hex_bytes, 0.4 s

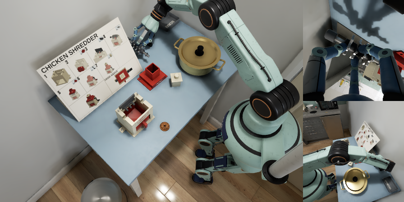R -75 876 836, -59 70 -40, 65 12 -75, 28, tips 0 -24 147, 16 13 145, -17 13 145. Base. Camera 961, 0 88 48, 100 0 0

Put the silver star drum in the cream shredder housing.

77090774E800800800ED08008187ED7B57F67CB8618037C3800800800
